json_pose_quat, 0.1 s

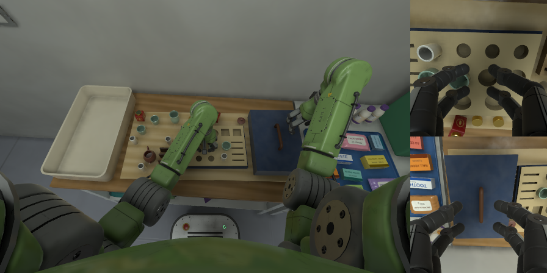R 447 -351 279, 0 0 -100, 0 100 0, 43, tips 18 -30 147, 18 30 147, -18 30 147, -18 -30 147. L 446 3 114, 0 -1 -100, 0 100 -1, 25, tips 19 20 147, 18 -21 147, -18 -21 146, -18 21 146. Base. Head 0 62. Camera 97 -1 869, 47 0 -88, 0 -100 0
{"right": {"position": [0.447, -0.351, 0.279], "rotation": [0.001, 0.000, -1.000, 0.000], "gripper": 0.043, "thumb": [0.018, -0.030, 0.147], "index": [0.018, 0.030, 0.147], "middle": [-0.018, 0.030, 0.147], "ring": [-0.018, -0.030, 0.147]}, "left": {"position": [0.446, 0.003, 0.114], "rotation": [0.000, 0.000, -1.000, 0.005], "gripper": 0.025, "thumb": [0.019, 0.020, 0.147], "index": [0.018, -0.021, 0.147], "middle": [-0.018, -0.021, 0.146], "ring": [-0.018, 0.021, 0.146]}, "base": [0.000, 0.000, 0.000], "head": [0.002, 1.083]}

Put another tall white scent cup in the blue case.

{"right": {"gripper": 0.044, "index": [0.018, 0.030, 0.146], "middle": [-0.018, 0.030, 0.146]}, "left": {"position": [0.464, 0.052, 0.112], "rotation": [-0.001, 0.000, -1.000, 0.001], "thumb": [0.019, 0.021, 0.147], "ring": [-0.018, 0.020, 0.147]}}
